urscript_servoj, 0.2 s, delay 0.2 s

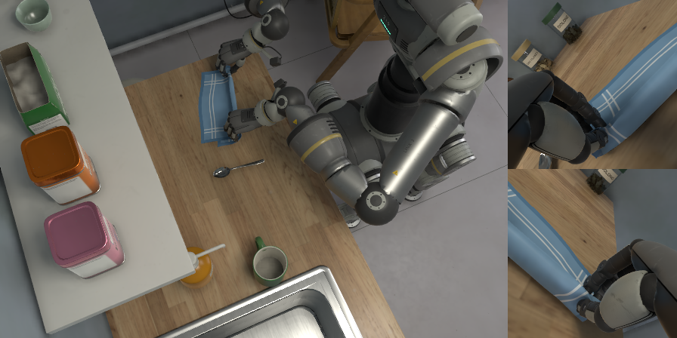R joints 74 53 -76 135 21 -92 85, 540 -161 33, 19 -5 -98, 97 -16 19, 0, tips 13 35 103, 18 46 105, 4 44 105, -10 41 103, -24 42 92. L joints 86 36 -86 119 28 -71 69, 586 8 33, 19 -5 -98, -91 35 -20, 0, tips 14 -35 103, 17 -46 105, 3 -44 105, -11 -40 102, -23 -42 92. Torso joints 217. Camera 787 578 1275, -15 -34 -93, -92 40 0
servoj([1.2996, 0.9323, -1.3323, 2.3570, 0.3646, -1.6129, 1.4795]) # right
rq_move(255) # right
set_thumb([0.013, 0.035, 0.103]) # right
set_index([0.018, 0.046, 0.105]) # right
set_middle([0.004, 0.044, 0.105]) # right
set_ring([-0.010, 0.041, 0.103]) # right
set_little([-0.024, 0.042, 0.092]) # right
servoj([1.5076, 0.6204, -1.5039, 2.0797, 0.4914, -1.2391, 1.2044]) # left
rq_move(255) # left
set_thumb([0.014, -0.035, 0.103]) # left
set_index([0.017, -0.046, 0.105]) # left
set_middle([0.003, -0.044, 0.105]) # left
set_ring([-0.011, -0.040, 0.102]) # left
set_little([-0.023, -0.042, 0.092]) # left
set_torso([0.217])

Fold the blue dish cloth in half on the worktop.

servoj([1.2623, 0.9274, -1.3602, 2.3952, 0.2897, -1.6414, 1.5116]) # right
rq_move(227) # right
set_thumb([0.012, 0.027, 0.104]) # right
set_index([0.018, 0.053, 0.105]) # right
set_middle([0.004, 0.053, 0.105]) # right
set_ring([-0.010, 0.053, 0.103]) # right
set_little([-0.024, 0.053, 0.092]) # right
servoj([1.4701, 0.6445, -1.5169, 2.1322, 0.4216, -1.2526, 1.2355]) # left
rq_move(227) # left
set_thumb([0.013, -0.027, 0.104]) # left
set_index([0.017, -0.052, 0.105]) # left
set_middle([0.003, -0.053, 0.106]) # left
set_ring([-0.011, -0.053, 0.103]) # left
set_little([-0.024, -0.053, 0.092]) # left
